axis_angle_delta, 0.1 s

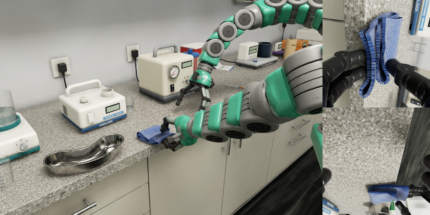R 634 -59 57, 25 44 -86, -86 51 1, 110, tips 0 -64 145, 12 63 147, -12 63 146. L 670 135 31, 74 -44 -52, 44 -26 86, 21, tips 0 20 146, 12 -19 147, -12 -18 147. Camera 427 856 473, 31 -86 -41, -94 -33 -2

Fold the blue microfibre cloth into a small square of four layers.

right thumb: 0.0 0.0 0.0; middle: 0.0 0.0 0.0
left position: -0.2 0.1 -0.3; rotation: -0.35 -0.57 0.75 0.2; gripper: 1.3; thumb: 0.0 -0.5 0.0; index: 0.0 0.5 0.0; middle: 0.0 0.6 0.0
